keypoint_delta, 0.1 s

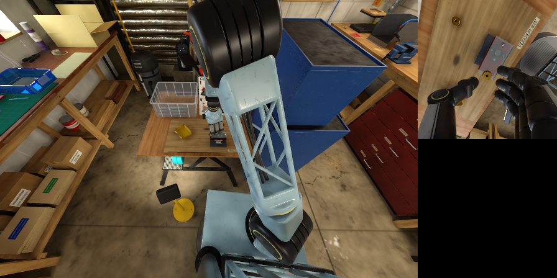R 25 706 575, 0 100 0, 40 0 -91, 36, tips 0 -31 175, 30 28 178, 0 28 178, -30 29 178. Camera 870, 0 82 57, 100 0 0

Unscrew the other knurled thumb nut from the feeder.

R500504500501500496498500504t500499500i500499500m500500500r500499500
